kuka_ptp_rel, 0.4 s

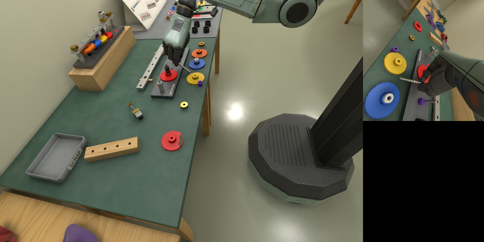R joints 8 21 88 35 -89 -82, 662 38 877, 25 -7 -97, 27 96 0, 0, tips 19 46 148, 22 67 150, 8 55 76, -14 51 67. Torso joints 680. Base. Camera 450 665 1310, 24 -58 -78, -97 -20 -15

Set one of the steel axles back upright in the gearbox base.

PTP_REL {A1 -0.46, A2 -4.47, A3 6.44, A4 -0.87, A5 4.93, A6 -3.19}
GRIP(0.2)
